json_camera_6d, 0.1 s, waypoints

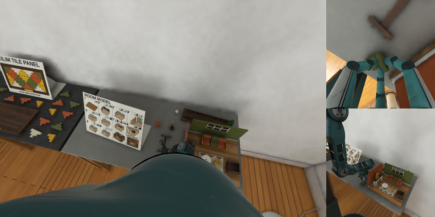R 35 323 842, 0 56 83, 100 1 -1, 16, tips 0 -15 151, 16 9 152, -13 8 151. Base. Camera 922, 0 -55 -83
{"arm": {"position": [0.035, 0.323, 0.842], "rotation": [0.018, -0.831, 0.556, 1.000, 0.013, -0.012], "gripper": 0.016, "thumb": [0.000, -0.015, 0.151], "index": [0.016, 0.009, 0.152], "middle": [-0.013, 0.008, 0.151]}, "base": [0.000, 0.000, 0.000]}

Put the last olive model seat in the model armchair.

{"arm": {"position": [0.035, 0.317, 0.833], "rotation": [0.018, -0.831, 0.556, 1.000, 0.013, -0.012], "gripper": 0.000, "thumb": [0.000, -0.005, 0.146], "index": [0.001, 0.000, 0.144], "middle": [-0.001, 0.001, 0.144]}, "base": [0.000, 0.000, 0.000]}
